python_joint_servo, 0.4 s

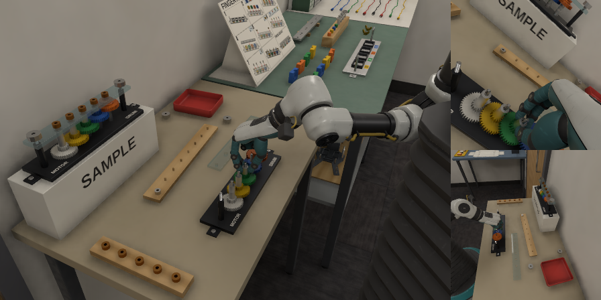R joints -14 12 119 -14 -73 45, 365 -336 62, 7 0 -100, 79 -61 6, 3, tips 15 37 124, 25 58 126, 7 52 125, -11 43 56, -22 42 51. Torso joints 407. Base. Camera 605 302 608, -23 -77 -59, -96 28 0
arm.servo_j([-0.241, 0.208, 2.079, -0.251, -1.279, 0.782])
arm.gripper.move(0.003)
arm.move_thumb(0.015, 0.037, 0.124)
arm.move_index(0.025, 0.058, 0.126)
arm.move_middle(0.007, 0.052, 0.125)
arm.move_ring(-0.011, 0.043, 0.056)
arm.move_little(-0.022, 0.042, 0.051)
torso.move(0.407)
base.move(0.000, 0.000, 0.000)

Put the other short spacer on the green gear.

arm.servo_j([-0.239, 0.207, 2.078, -0.251, -1.279, 0.782])
arm.gripper.move(0.021)
arm.move_thumb(0.015, 0.025, 0.124)
arm.move_index(0.025, 0.069, 0.125)
arm.move_middle(0.006, 0.068, 0.125)
arm.move_ring(-0.011, 0.042, 0.058)
arm.move_little(-0.021, 0.041, 0.051)
base.move(0.000, 0.000, 0.001)
